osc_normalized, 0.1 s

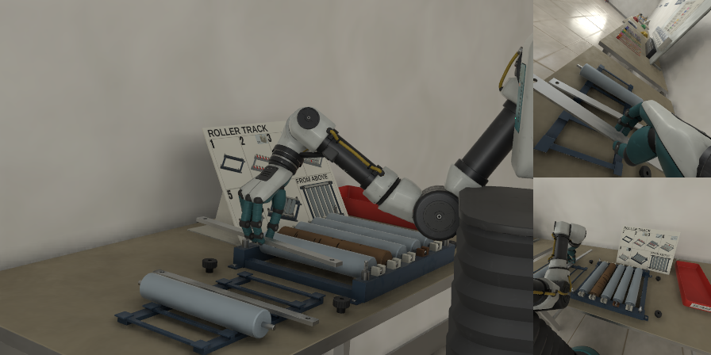R 512 -118 116, 0 0 -100, 56 83 0, 14, tips 14 32 124, 24 61 125, 5 61 125, -10 43 56, -22 42 51. Base. Camera 189 1366 532, 21 -96 -19, -97 -22 5

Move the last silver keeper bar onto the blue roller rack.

[0.009, 0.043, -0.026, -0.001, 0.003, 0.069, 1.00, 0.000, 0.000, 0.000, 0.000, 0.000, 0.000, 0.000, 0.000, 0.000, 0.000, 0.000, 0.000, 0.000, 0.000, 0.000, 0.000, 0.000, 0.000]
